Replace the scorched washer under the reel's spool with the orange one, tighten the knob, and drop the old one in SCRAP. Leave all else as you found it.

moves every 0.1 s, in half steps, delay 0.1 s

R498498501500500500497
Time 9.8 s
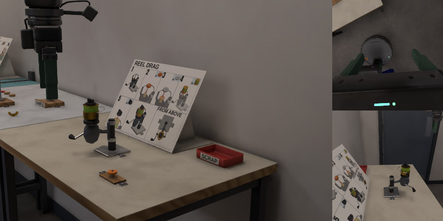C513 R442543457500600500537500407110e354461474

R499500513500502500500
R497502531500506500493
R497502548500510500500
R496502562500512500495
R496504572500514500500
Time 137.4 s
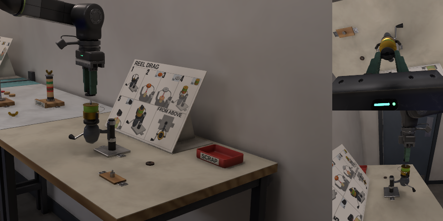C513 R440568578500600500442500581031e372479523

R501510497
hold
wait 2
R499500496
R499502496
R499504496
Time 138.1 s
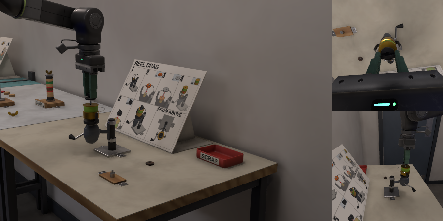C513 R440570578500600500441500581031e373479523

R499504498
R499504498
R497504499
R497506497
R499506496
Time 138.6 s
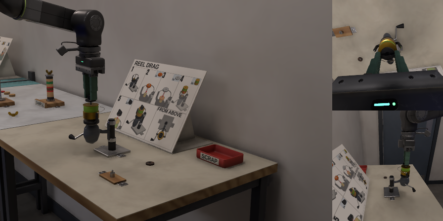C513 R440571578500600500441500581031e373480524

R499508496
R497506497
R497504497
hold
hold
R497502497500520500500
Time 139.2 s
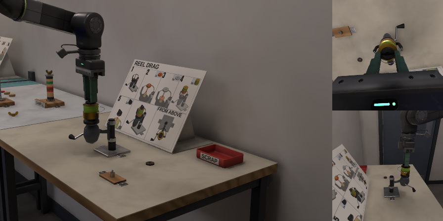C513 R440573578500600500441500581031e373480524

R497502497500544500500
R497502497500568500500
R497502497500586500500
R497502497501596502500
R497502497501600502500
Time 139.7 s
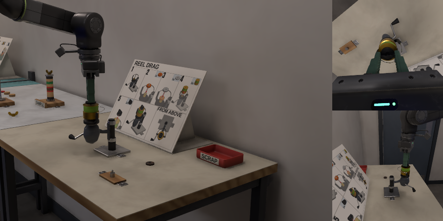C513 R441573578500600500492500600031e373480524

R497502497500600500500
R497502497500600500500
R497502499500598500500
R497502499500598500500
R497500499500600500500
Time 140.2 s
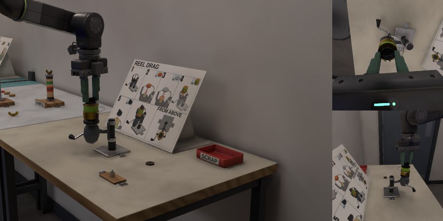C513 R441573578500600500574500568031e373480524

R497500499500600500500
R497500499500598500500
R497500499500598500500
R497500499500598500500
R497500499500598500500
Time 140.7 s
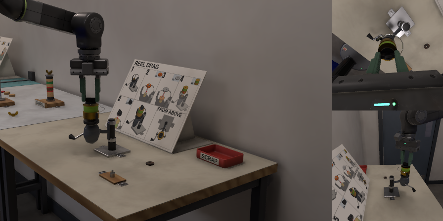C513 R441573578500600500600500492031e373480524

R497500499502598499500
R497500499500598500500
R497500499500598500500
R499500498500598500500
R499500498500598500500
